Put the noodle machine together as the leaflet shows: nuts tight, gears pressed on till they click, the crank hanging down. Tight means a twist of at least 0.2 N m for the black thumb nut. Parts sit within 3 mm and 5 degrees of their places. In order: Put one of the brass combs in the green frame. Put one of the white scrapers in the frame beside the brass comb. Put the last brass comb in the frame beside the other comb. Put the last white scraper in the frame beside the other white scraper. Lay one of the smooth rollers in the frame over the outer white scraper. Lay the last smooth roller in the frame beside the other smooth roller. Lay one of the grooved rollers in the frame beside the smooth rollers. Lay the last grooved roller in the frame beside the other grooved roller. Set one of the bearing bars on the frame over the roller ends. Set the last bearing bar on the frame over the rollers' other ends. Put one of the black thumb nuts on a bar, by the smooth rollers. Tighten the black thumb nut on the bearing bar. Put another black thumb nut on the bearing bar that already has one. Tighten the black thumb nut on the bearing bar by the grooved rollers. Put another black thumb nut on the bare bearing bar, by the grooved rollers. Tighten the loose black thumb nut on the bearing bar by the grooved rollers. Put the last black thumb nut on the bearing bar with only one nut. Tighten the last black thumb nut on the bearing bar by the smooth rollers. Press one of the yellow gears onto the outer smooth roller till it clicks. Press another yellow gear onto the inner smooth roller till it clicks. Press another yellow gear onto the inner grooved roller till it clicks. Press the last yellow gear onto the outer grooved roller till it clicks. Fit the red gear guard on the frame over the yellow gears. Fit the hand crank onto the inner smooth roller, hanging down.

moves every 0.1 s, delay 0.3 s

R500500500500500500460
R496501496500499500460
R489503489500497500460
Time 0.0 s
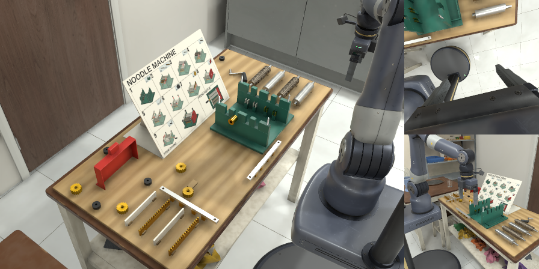C543 R630688525500600500549500587110e615594450

R480506480500494500460
R472508472500491500460
R465511467500489500460
R460514462500488500461
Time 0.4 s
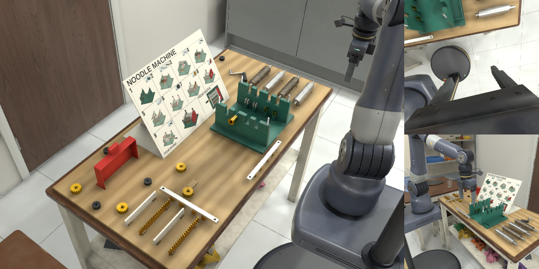C543 R624690519500600500544500590076e613593446

R460515460500488500500
R460514459500487501500
R460514459500487501500
R459514459499487501500
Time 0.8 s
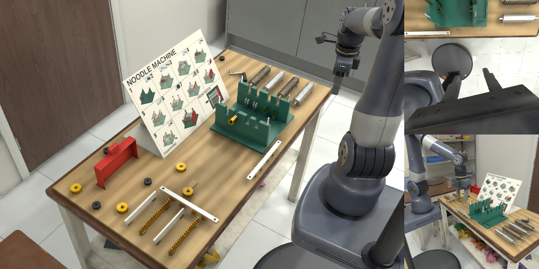C543 R609695505501600500529499596045e609591434

R458515459499487500500
R458515460500487500500
R459514460500487501500
R459514461499487501500
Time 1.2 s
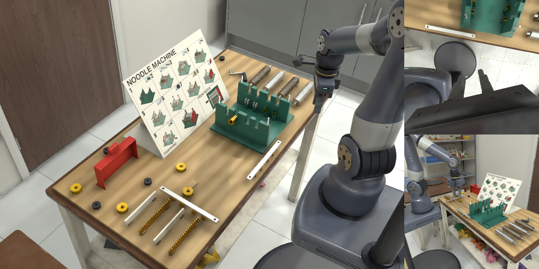C543 R591702487501600500509500600033e610591424

R459515461499488501500
R459515460499487501500
R459515461499487501500
R458515462499487501500
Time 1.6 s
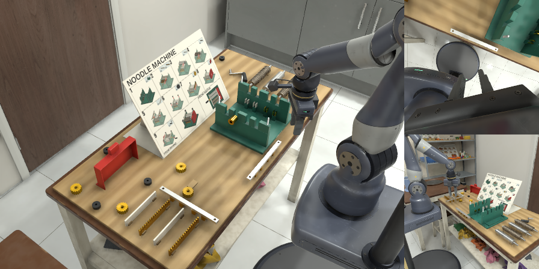C543 R573708470501600501490499600033e611591424

R457515461499487501500
R458516461499487501500
R458516460499487501500
R458514458499487501500
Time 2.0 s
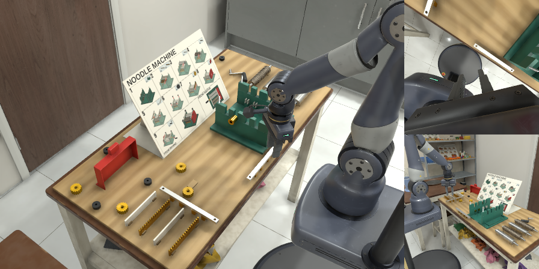C543 R555715453501600501471500596033e602591429

R458514458499487501500
R458515460499487501500
R458515460499487501500
R458513459499488501500
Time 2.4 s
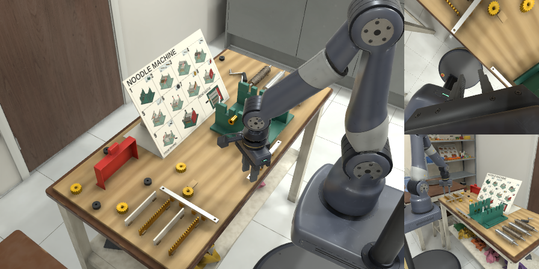C543 R537722435501600501452500588033e585594429

R458513459499488500500
R457515460499487500500
R457516461499487501500
R459516462499487501500
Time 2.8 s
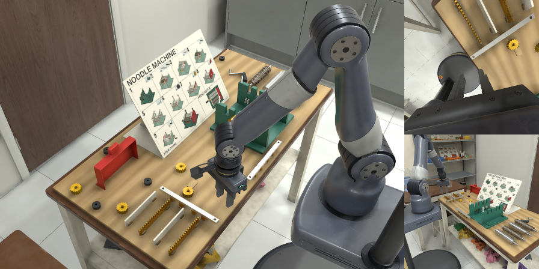C543 R519728418501600501437500577033e568601422

R462516465499488500500
R466516469500490501500
R476516477500493501500
R487517487499496501500
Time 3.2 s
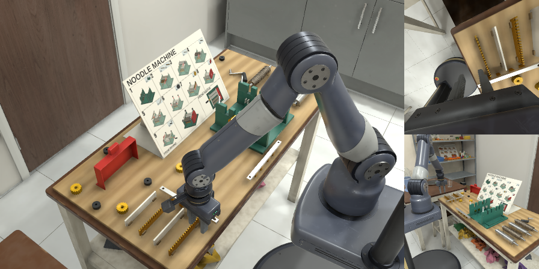C543 R501735401501600500423501564033e553611413

R494513495499498500500
R498505498
hold
R501499501500500501500
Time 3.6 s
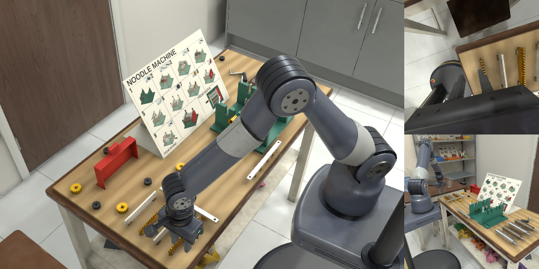C543 R494742395501600500418501558033e546619409

hold
hold
B502495500
B508484500
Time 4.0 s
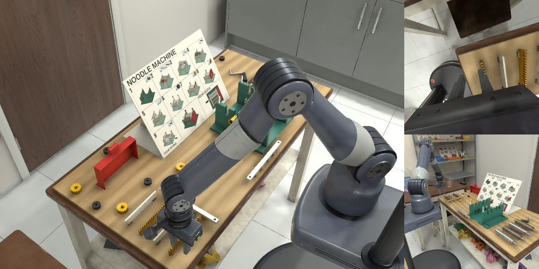C543 R493742395500600500418500557033e546619409

B514471500
B516466500
B514472500
R500500498 B507485500
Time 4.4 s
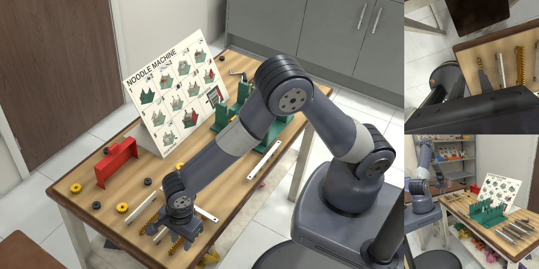C543 R494742402500600500418500557033e547618416

hold
hold
hold
hold
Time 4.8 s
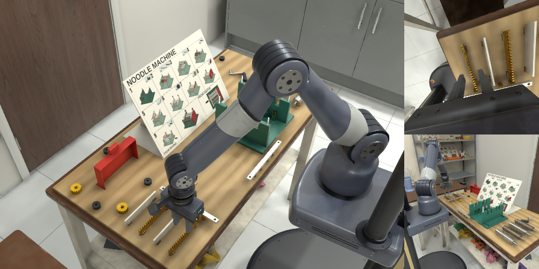C543 R494742410500600500418500557033e547619424

hold
R501499501
hold
hold
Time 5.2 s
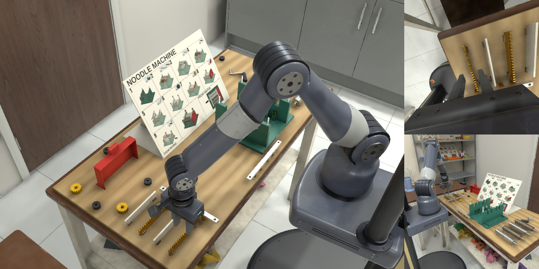C543 R494742410500600500418500557033e547619424

R501507501
R502515501500501500500
R502521501
R501522500
R501518500
R501512501
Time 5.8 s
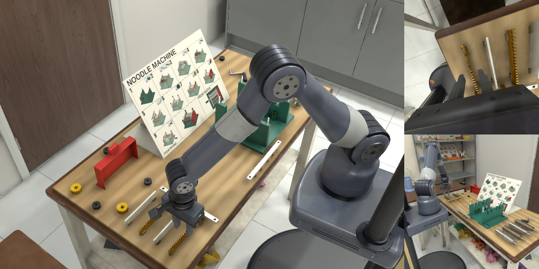C543 R495748410500600500419500558033e544622423

R501506501
hold
hold
R501499500500500500468
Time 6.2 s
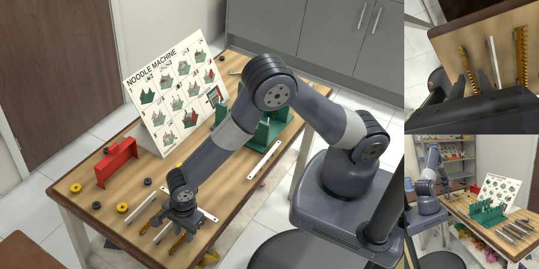C543 R495754410500600500419500558033e541626423

hold
hold
R501500501
hold
hold
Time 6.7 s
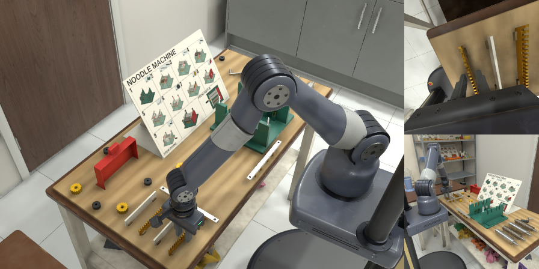C543 R495754410500600500419500558016e541626423

R501499501
R501494501
R501488501
R501485500
R501487500
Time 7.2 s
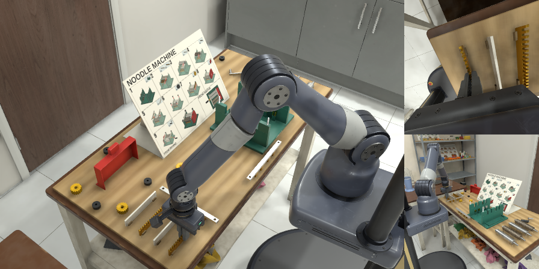C543 R495754410500600500419500558005e542625423

R501492500
hold
hold
hold
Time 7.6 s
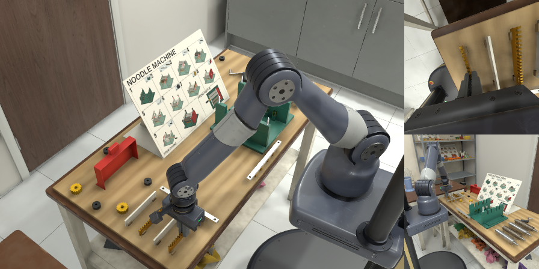C543 R495749410500600500419500558005e544622423

hold
hold
hold
R501498501
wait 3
R501490501500504501500
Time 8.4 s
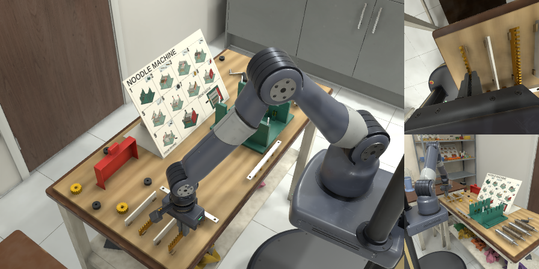C543 R495748410500600500419500558005e544622423

R501479501500508501500
R503467503500514500500
R506460508500520499500
R511459519499526500500
R517466531500531500500
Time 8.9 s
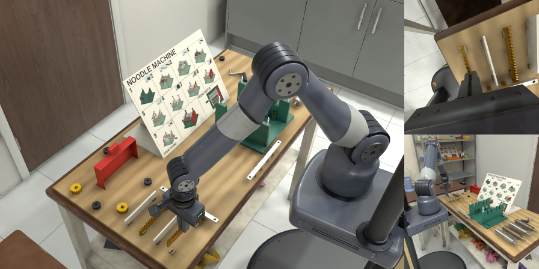C543 R495740411500600500426499568005e549617425

R524477543500533500500
R527488550500532500500
R528494553500531499500
R527495554500531499500
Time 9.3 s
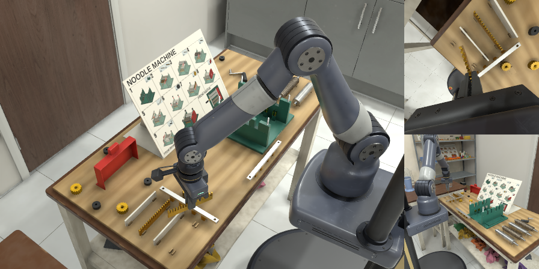C543 R502726424499600500463500593005e561606433

R528495554500531500500
R528495554501531500500
R528496553501531500500
R528497551501531500500
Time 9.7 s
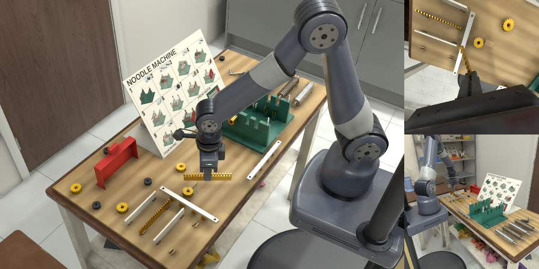C543 R514724446500600499510501600005e569601444

R528498552501531500500
R528497554500531500500
R527497555500530499500
R526497555501530499500
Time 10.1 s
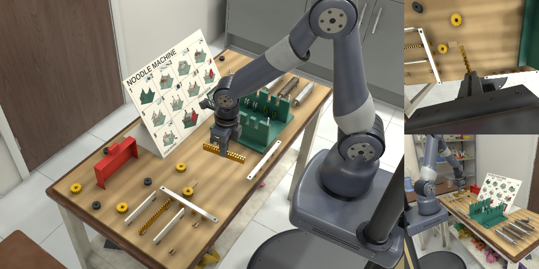C543 R527722469499600500554501584005e577598452

R527496555501531500500
R529495554501531500500
R529496554501530499500
R527497553500529499500
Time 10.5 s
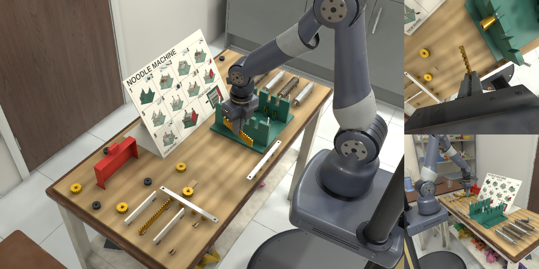C543 R539721492499600499586501551005e583597461

R523497549500527500500
R521497544501525500500
R518499537501521499500
R516502531500517499500
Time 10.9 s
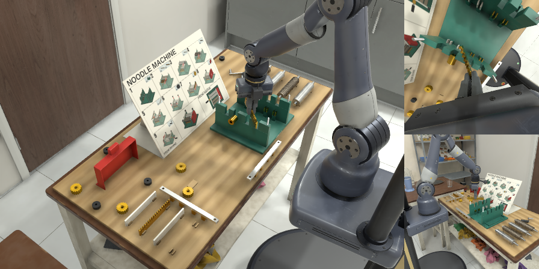C543 R551720514499600499600501509005e587599470

R512506524501513500500
R508509516501509500500
R504509509500505500500
R502507503500502500500
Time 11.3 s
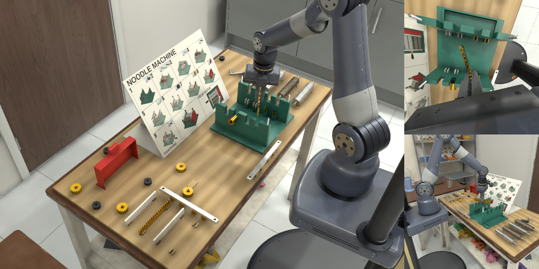C543 R558721527500600499598500481005e588601478

R501503500
hold
hold
hold
